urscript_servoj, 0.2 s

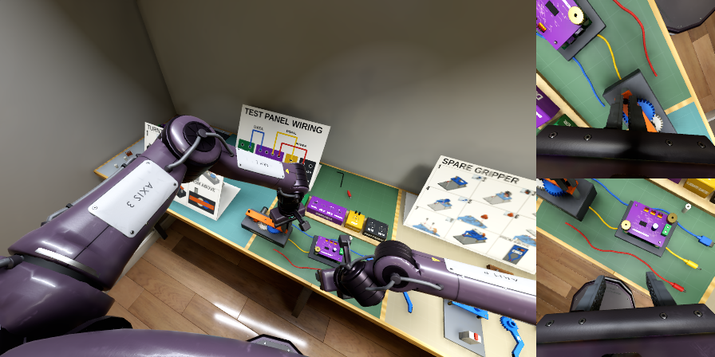R joints 62 51 -101 122 -48 -47 -56, 371 -120 123, 35 13 -93, 32 -95 -1, 60. L joints 88 -1 -134 65 -48 15 -161, 520 32 83, 0 0 -100, -59 81 0, 7. Torso joints 870. Base. Camera 133 15 780, 65 14 -75, 20 -98 0
servoj([1.0770, 0.8890, -1.7662, 2.1333, -0.8430, -0.8188, -0.9698]) # right
rq_move(116) # right
servoj([1.5305, -0.0112, -2.3399, 1.1337, -0.8392, 0.2602, -2.8163]) # left
rq_move(238) # left
set_torso([0.870])
set_base([0.000, 0.000, 0.0000])

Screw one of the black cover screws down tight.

servoj([1.5300, -0.0131, -2.3410, 1.1279, -0.8401, 0.2647, -2.8188]) # left
rq_move(203) # left
set_base([0.000, 0.000, -0.0003])
